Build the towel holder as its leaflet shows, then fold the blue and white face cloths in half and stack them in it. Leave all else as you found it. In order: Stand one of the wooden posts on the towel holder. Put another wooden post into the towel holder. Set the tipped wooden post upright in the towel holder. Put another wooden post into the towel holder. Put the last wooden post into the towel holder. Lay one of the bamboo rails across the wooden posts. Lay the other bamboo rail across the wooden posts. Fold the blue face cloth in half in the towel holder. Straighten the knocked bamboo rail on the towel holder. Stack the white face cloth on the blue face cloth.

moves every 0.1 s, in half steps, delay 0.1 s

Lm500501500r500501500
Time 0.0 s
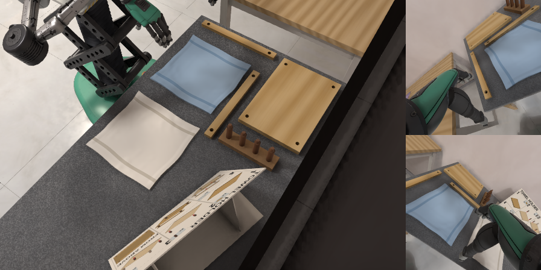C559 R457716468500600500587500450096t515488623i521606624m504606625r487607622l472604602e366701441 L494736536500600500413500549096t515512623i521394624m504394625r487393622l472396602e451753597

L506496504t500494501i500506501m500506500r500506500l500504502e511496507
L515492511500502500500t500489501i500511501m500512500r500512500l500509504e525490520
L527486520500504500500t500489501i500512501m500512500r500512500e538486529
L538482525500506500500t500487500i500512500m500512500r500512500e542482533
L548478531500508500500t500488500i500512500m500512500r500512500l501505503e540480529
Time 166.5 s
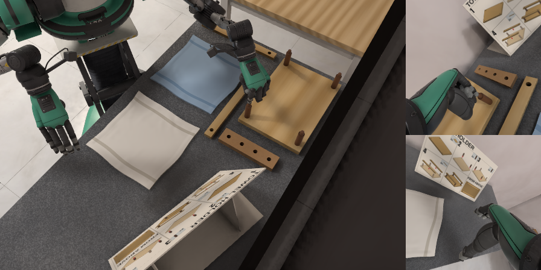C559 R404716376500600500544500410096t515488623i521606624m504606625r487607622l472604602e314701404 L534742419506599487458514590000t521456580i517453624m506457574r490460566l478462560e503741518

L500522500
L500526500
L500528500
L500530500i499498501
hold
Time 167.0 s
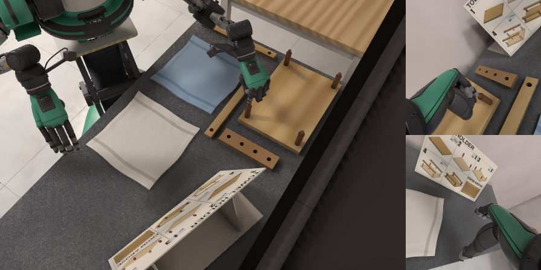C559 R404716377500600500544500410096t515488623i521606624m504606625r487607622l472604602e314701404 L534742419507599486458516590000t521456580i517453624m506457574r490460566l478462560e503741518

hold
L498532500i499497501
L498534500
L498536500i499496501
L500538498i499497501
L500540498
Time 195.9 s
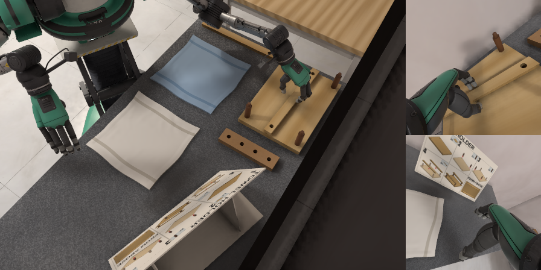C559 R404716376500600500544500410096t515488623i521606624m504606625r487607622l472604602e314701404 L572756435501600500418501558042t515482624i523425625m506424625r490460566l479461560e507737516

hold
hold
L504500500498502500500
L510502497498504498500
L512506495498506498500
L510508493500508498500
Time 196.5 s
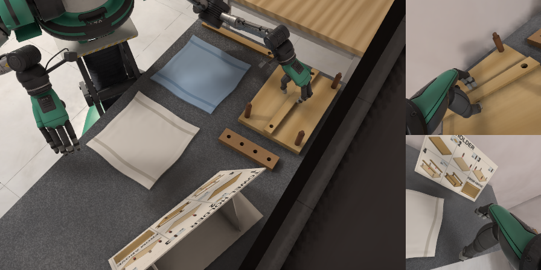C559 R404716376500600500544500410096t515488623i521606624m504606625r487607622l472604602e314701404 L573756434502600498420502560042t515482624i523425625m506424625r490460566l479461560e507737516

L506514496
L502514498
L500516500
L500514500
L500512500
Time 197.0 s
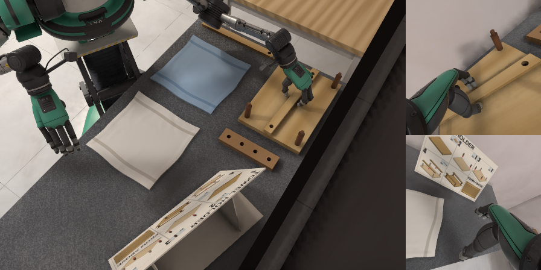C559 R404716376500600500544500410096t515488623i521606624m504606625r487607622l472604602e314701404 L574760434502600499421503562042t515482624i523425625m506424625r490460566l479461560e507737515

L500508500
hold
L500508500i500499501
Lt500501501
hold
Lt500498501i500503500m500502500
Lt500493500i500508500m500508500
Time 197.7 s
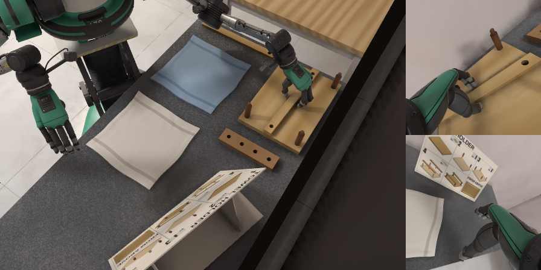C559 R404716376500600500544500410096t515488623i521606624m504606625r487607622l472604602e314701404 L574760434502600499421503562042t515482624i523425626m506425625r490460566l479461560e507737515

Lt500498500i500503500m500502500
Lt501493499i500503500m500502500r500500499l500500499
Lt501487498i500504499m500503499r500500497l500500497
Lt501484497i499506498m500506498l501500497
Lt501485497r500500497l501499497
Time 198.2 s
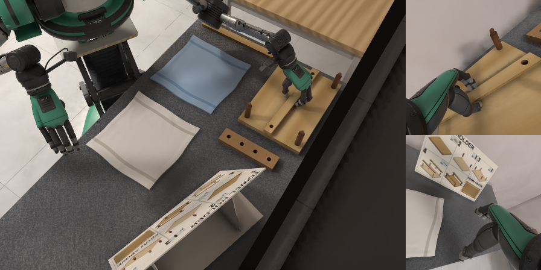C559 R404716376500600500544500410096t515488623i521606624m504606625r487607622l472604602e314701404 L574760434502600499421502562026t515473624i523432625m506432624r490460564l479461557e507737515

Lt501490498i500504499m500504499r500500497l501499498
Ll501499498
Li500505499r500500497l500500498
Lt501490498r500500497l500500498
Lm500504499l500500498
Lr500499497l500499498
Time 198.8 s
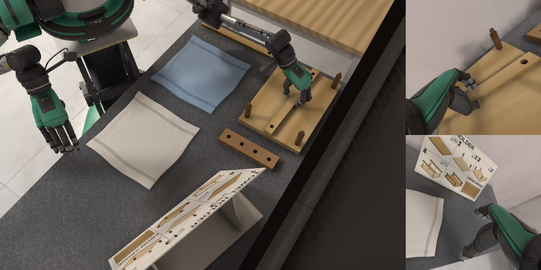C559 R404716376500600500544500410096t515488623i521606624m504606625r487607622l472604602e314701404 L574760434502600499421503562024t515472624i524433624m506433624r490460559l479460553e507737515

Li499505499l500499498
L500504500
L500502500
L500498498r499499499l500499499
L500496498
L500494498
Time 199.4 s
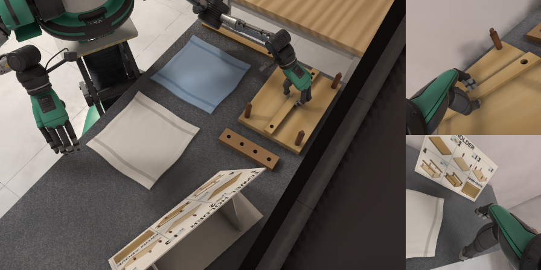C559 R404716376500600500544500410096t515488623i521606624m504606625r487607622l472604602e314701404 L574760434502600499421502562024t515472624i523433625m506433624r490458556l478458551e507737515

L500492500
L500494500
hold
hold
hold
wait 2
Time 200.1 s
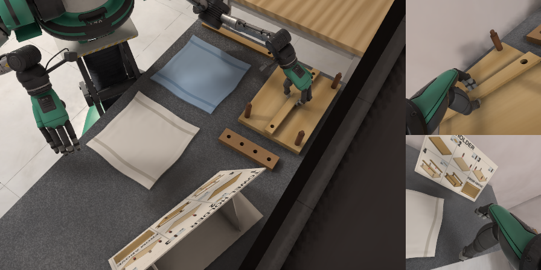C559 R404716376500600500544500410096t515488623i521606624m504606625r487607622l472604602e314701404 L574759433502600499421503562024t515472624i523433625m506433624r490458556l478458551e507737515

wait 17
L500494500
L500490500
L502484500
L502482500
L502478500
L502476500
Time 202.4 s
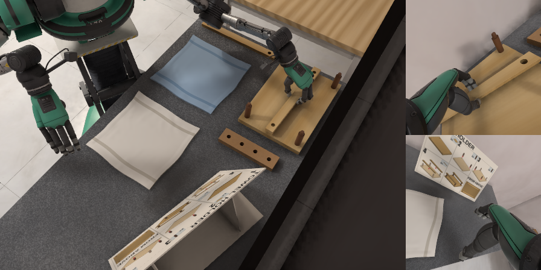C559 R404716376500600500544500410096t515488623i521606624m504606625r487607622l472604602e314701404 L574756433502600499421503562024t515472624i523433625m506433624r490458556l478458551e508736514

L504472498e512486499
L504468498
L504466498
L504468498
L508470495
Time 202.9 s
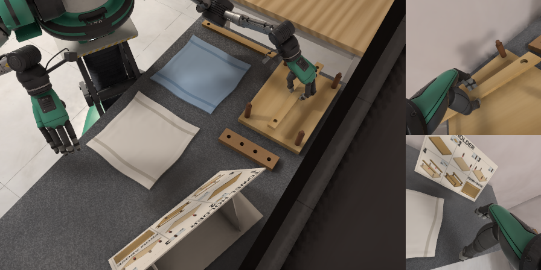C559 R404716376500600500544500410096t515488623i521606624m504606625r487607622l472604602e314701404 L575749433502600499421503562024t515472624i523433625m506433624r490458556l478458551e511733513

L512468493500498500500
L513470489500496500500
L515474487
L517478487500496500500
L519480485
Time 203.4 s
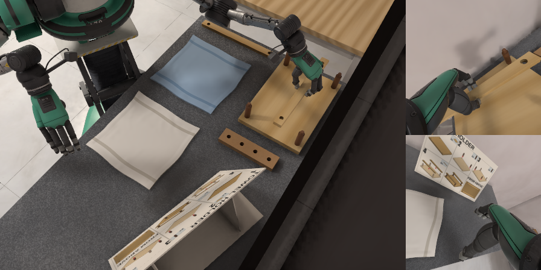C559 R404716376500600500544500410096t515488623i521606624m504606625r487607622l472604602e314701404 L579742430502600499420502560024t515472624i523433625m506433624r490458556l478458551e514728508

L523482482500496500500
L525486482
L525490482
L525496482t500490498m499505499r500499500
L525498482
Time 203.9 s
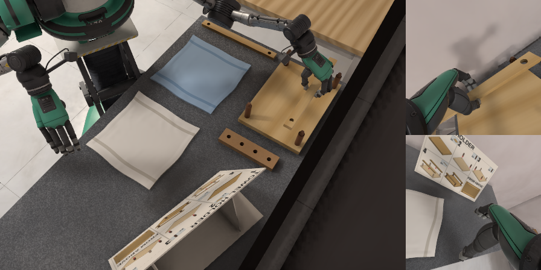C559 R404716376500600500544500410096t515488623i521606624m504606625r487607622l472604602e314701404 L585738426502600499419502558024t515472624i523433625m506433624r490458556l478458551e516723500

L523500482
L519500485
L517502487
L515500491498498498500
L511500491
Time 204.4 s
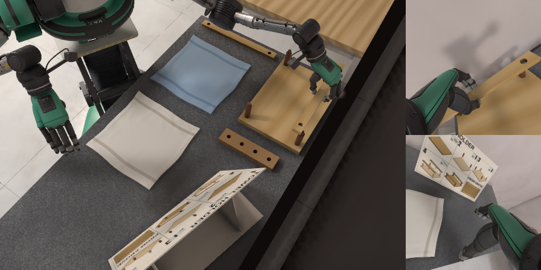C559 R404716376500600500544500410096t515488623i521606624m504606625r487607622l472604602e314701404 L590739422502600499419502558024t515472624i523433625m506433625r490457556l478458551e516720495

L510500493
L508500495
hold
hold
hold
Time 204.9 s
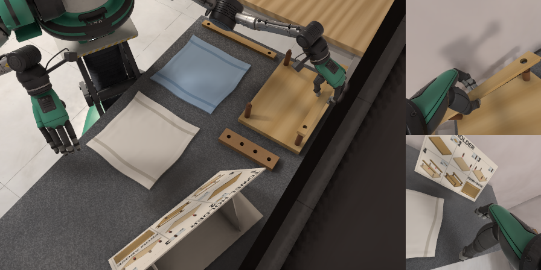C559 R404716376500600500544500410096t515488623i521606624m504606625r487607622l472604602e314701404 L592739420502600499418503558024t515472624i523433625m506433625r490457556l478458551e516719493

L500500500
L502502498502500500500
L502504498
L500502498
L500504500500502498500
L500504500
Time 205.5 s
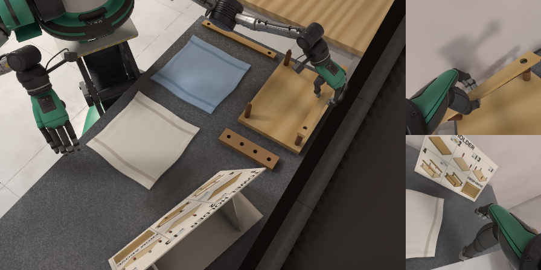C559 R404716376500600500544500410096t515488623i521606624m504606625r487607622l472604602e314701404 L593740420503600499419503558024t515472624i523433625m506433625r490457556l478458551e516719493

hold
hold
hold
L498498502502498500500
L496498502
hold
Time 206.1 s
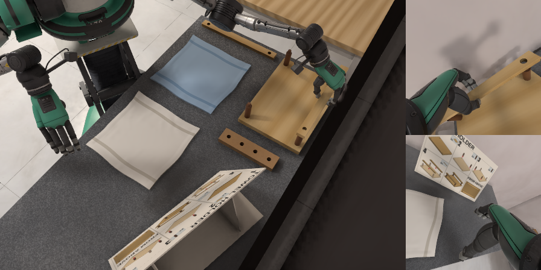C559 R404716376500600500544500410096t515488623i521606624m504606625r487607622l472604602e314701404 L592741420503600500418503558024t515472624i523433625m506433625r490457556l478458551e516719493

L498500500
L500502500t500489497i500505499
hold
L500502500
L500504502
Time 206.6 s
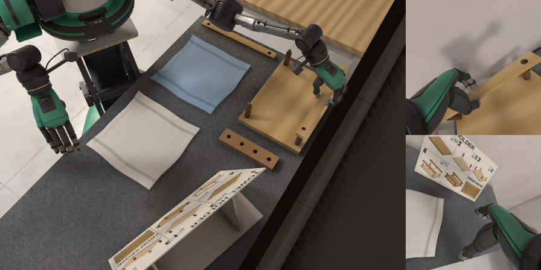C559 R404716376500600500544500410096t515488623i521606624m504606625r487607622l472604602e314701404 L592741420503600500418503558024t515472624i524433625m506433625r490457556l478458551e516719493

L500504502
L500504500
L500504500
hold
L500500502
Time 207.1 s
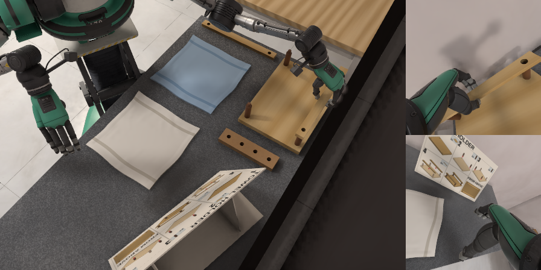C559 R404716376500600500544500410096t515488623i521606624m504606625r487607622l472604602e314701404 L592743420503600500418503558024t515472624i524433625m506433625r490457556l478458551e516720493

Lm500506497
hold
hold
L500502500
L498504500
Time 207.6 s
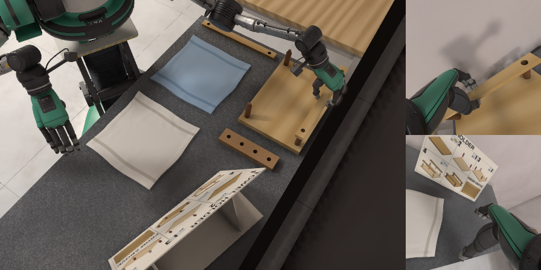C559 R404716376500600500544500410096t515488623i521606624m504606625r487607622l472604602e314701404 L593743420503600500418503558024t515472624i524433625m506433624r490457556l478458551e516720493

L498504500
L500504500
L500504500
L500504500
L500504500
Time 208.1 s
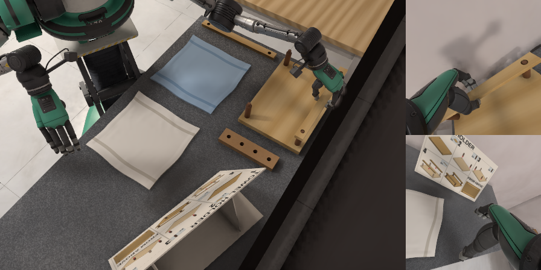C559 R404716376500600500544500410096t515488623i521606624m504606625r487607622l472604602e314701404 L592745420503600500418503558024t515472624i524433625m506433624r490457556l478458551e516720494

L500504502
hold
L500502502
L500502500
hold
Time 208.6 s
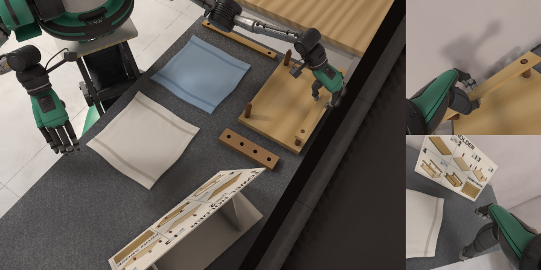C559 R404716376500600500544500410096t515488623i521606624m504606625r487607622l472604602e314701404 L592745420503600500418503558024t515472624i524433625m506433625r490457556l478458551e515721494

hold
Lt501494499i500503500m500503500
L500500500t500501500i500501500m500501500
Li500499500m500499500
L500500500t500502500i500498500m500498500
Lt500502500i500497500m500497500
Lt500502500i500497500m500497500
Lt500506500i500496500m500495500r500501502l500502503
Li500496500r500502506l500501503
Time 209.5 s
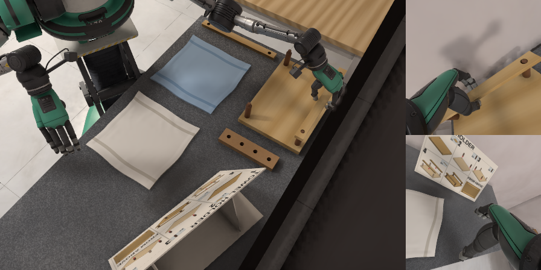C559 R404716376500600500544500410096t515488623i521606624m504606625r487607622l472604602e314701404 L592745420503600500418503558032t515476624i524429625m506429625r490458557l478458551e515721494

Lt500505500r500501505l501502506
L500498500l501501503
L500492500r500500502
L500488500r500500502l500500502
L500482502498500500500
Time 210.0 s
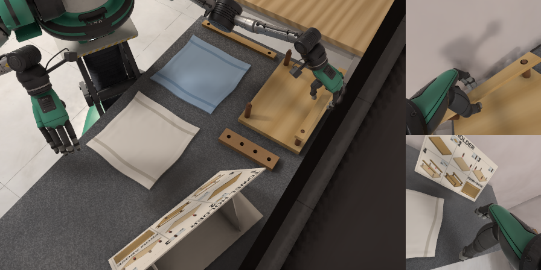C559 R404716376500600500544500410096t515488623i521606624m504606625r487607622l472604602e314701404 L592744420503600500418503558040t515481624i524426625m506426625r490459563l478460556e516720494

L498480502r500500502
L500480502498500502500r500500502l500500502
L500482500498500502500
L500488500
Lr500501501l501501501
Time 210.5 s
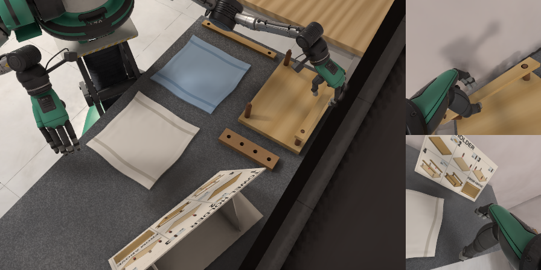C559 R404716376500600500544500410096t515488623i521606624m504606625r487607622l472604602e314701404 L592740421502600499418503558040t515481624i524426625m506426625r490459565l478460559e516719493

hold
hold
L493500488t500495500i500505500m500504500
L484498477t500489500i500511500m500510500
L476498466t500489500i500511500m500511500
L471500460t500490500i500512500m500511500
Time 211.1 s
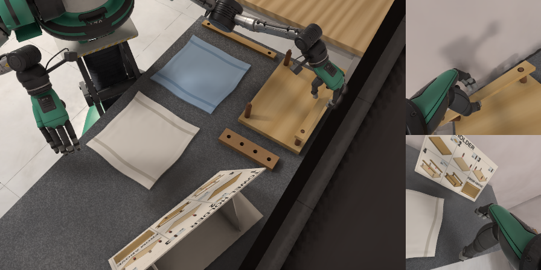C559 R404716376500600500544500410096t515488623i521606624m504606625r487607622l472604602e314701404 L590739416502600499418503558023t515472624i524435625m506434625r490460566l479461560e515719491

L464502450t500491500i500505500m500509500
L464500446t500498500i500505500m500504500
L460498443t500497500i500503500m500504500
L460496443t501500500i500501500m501500500
L462496446t501495498i499502499m500502499r500500499l500500499
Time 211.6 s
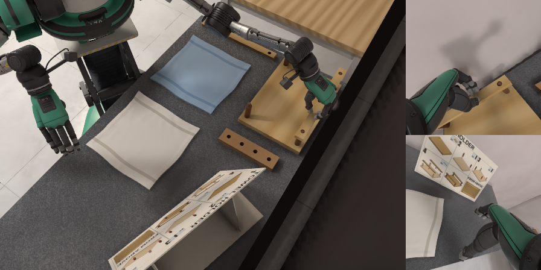C559 R404716376500600500544500410096t515488623i521606624m504606625r487607622l472604602e314701404 L580739402502600499418503558008t515466624i524442625m506443625r490460566l479461560e512718482

L466498450t500497500i500501500m500501500r500500501l500499500
L471500456t500497499i500502499r500500499l500500499
L473500464t500494498i500504499m500503499r500500498l500499498
L480502475t500501501i500500501m500500501r501500500l501500500
L485500483t500500501i500499500m500501500r500500501l500500501
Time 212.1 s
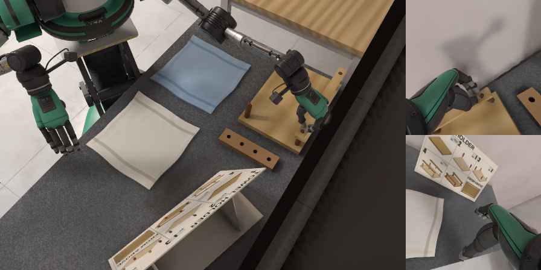C559 R404716376500600500544500410096t515488623i521606624m504606625r487607622l472604602e314701404 L573739392502600499418503558000t515460623i524445625m506445624r490460564l479461558e508716475

L493498492t500497499i499501499m500502499r500500499l500500499
Lt500501500i500499500m500499500r500500501l500500501
Lt500502501m500499501
hold
hold
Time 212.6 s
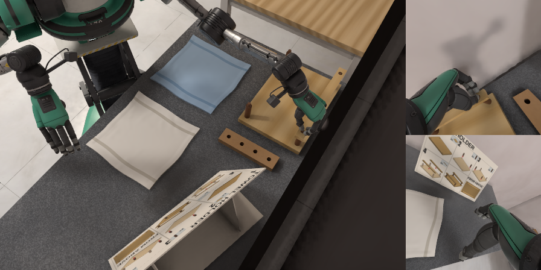C559 R404716376500600500544500410096t515488623i521606624m504606625r487607622l472604602e314701404 L572739391502600499418503558004t515463625i524443625m506444626r491460566l479461560e508716475

hold
L498502504
L498506506
L500508506
L500508504
L500508502
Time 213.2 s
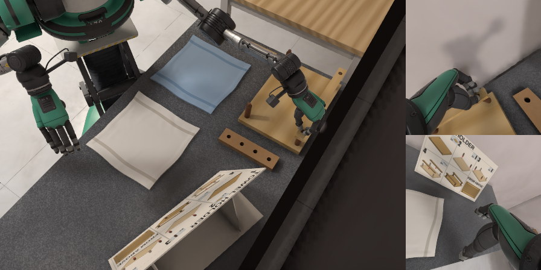C559 R404716376500600500544500410096t515488623i521606624m504606625r487607622l472604602e314701404 L572741392502600499418503558004t515463625i524443625m506444626r491460566l479461560e508718476

L500508500
L500508500
L500512500
L500516500
L502518500500500500500
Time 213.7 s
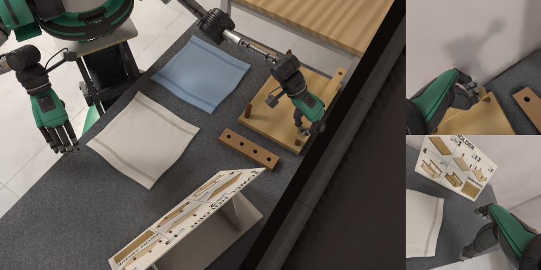C559 R404716376500600500544500410096t515488623i521606624m504606625r487607622l472604602e314701404 L572742392503600498418503558005t515463625i524443625m506444625r491460566l479461560e508718476

L502518500t500499499
Lm500499500
hold
Lt501497499
hold
